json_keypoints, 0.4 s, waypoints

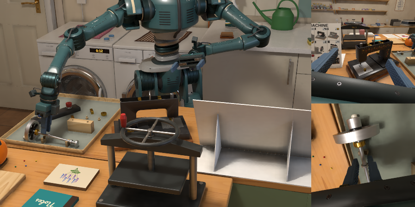R 445 -691 62, 7 -21 -97, -81 57 -18, 21. L 414 -72 229, 76 -64 -6, -64 -74 -21, 110. Base. Camera 2088 -742 888, -87 27 -42, 31 95 -3
{"right": {"points": [436.8, -665.2, 178.5, 461.4, -702.4, 65.2, 428.5, -679.3, 57.8]}, "left": {"points": [322.9, 4.9, 236.2, 372.9, -120.2, 215.3, 455.9, -24.5, 242.8]}, "base": [0.0, 0.0, 0.000]}

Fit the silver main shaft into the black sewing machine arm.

{"right": {"points": [436.8, -667.5, 166.0, 462.8, -705.8, 53.1, 427.5, -681.1, 45.1]}, "left": {"points": [323.8, 5.5, 235.6, 373.6, -119.8, 215.2, 456.8, -24.1, 242.0]}, "base": [0.1, 0.0, 0.000]}
